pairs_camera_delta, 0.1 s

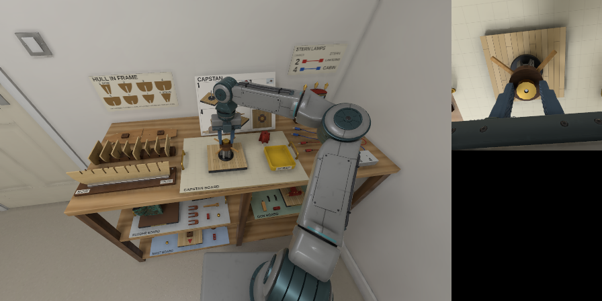R 1 -43 734, 0 71 71, 99 -7 7, 38. Camera 613, 0 -71 -71

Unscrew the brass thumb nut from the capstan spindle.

position x=+0 y=+0 z=-1 rotation rx=+0.0 ry=+21.0 rz=+20.9
